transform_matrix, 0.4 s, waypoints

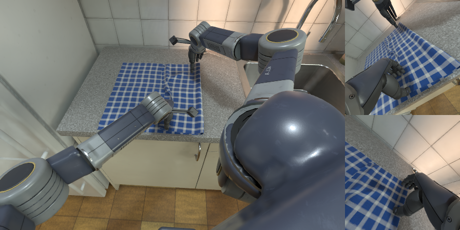R 574 -615 61, 0 -1 -100, 70 -71 0, 70, tips 15 4 125, 21 89 125, 4 90 125, -12 90 122, -27 91 108. L 417 -323 17, 1 -1 -100, -67 74 -1, 44, tips 15 -17 124, 21 -77 126, 4 -76 125, -12 -77 122, -28 -79 109. Camera 89 -53 573, 47 -42 -77, -67 -75 0
right matrix: 0.709 0.705 -0.001 0.574 0.705 -0.709 -0.005 -0.615 -0.004 0.003 -1.000 0.061; gripper: 0.070; thumb: 0.015 0.004 0.125; index: 0.021 0.089 0.125; middle: 0.004 0.090 0.125; ring: -0.012 0.090 0.122; little: -0.027 0.091 0.108
left matrix: -0.742 -0.671 0.007 0.417 -0.671 0.742 -0.009 -0.323 0.000 -0.011 -1.000 0.017; gripper: 0.044; thumb: 0.015 -0.017 0.124; index: 0.021 -0.077 0.126; middle: 0.004 -0.076 0.125; ring: -0.012 -0.077 0.122; little: -0.028 -0.079 0.109

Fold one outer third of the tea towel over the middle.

right ring: -0.013 0.090 0.122; little: -0.027 0.091 0.109
left matrix: -0.742 -0.671 0.008 0.417 -0.671 0.742 -0.010 -0.323 0.000 -0.013 -1.000 0.017; gripper: 0.034; thumb: 0.015 -0.022 0.124; index: 0.021 -0.072 0.125; middle: 0.004 -0.071 0.125; ring: -0.013 -0.072 0.122; little: -0.028 -0.073 0.109
